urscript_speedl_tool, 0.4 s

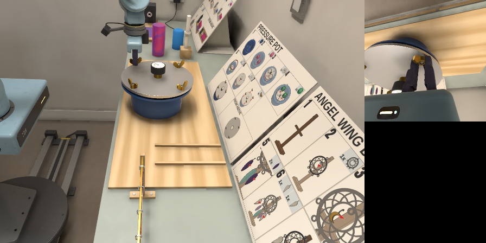R -122 411 864, 0 100 0, -12 0 99, 14. Base. Camera 549, 5 60 79, 100 -8 0

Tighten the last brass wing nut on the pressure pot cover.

speedl(in_tool([0.000, 0.000, 0.000, 0.00, -0.01, 0.19]), a=5)
rq_move(255)
set_base([0.000, 0.000, 0.000])
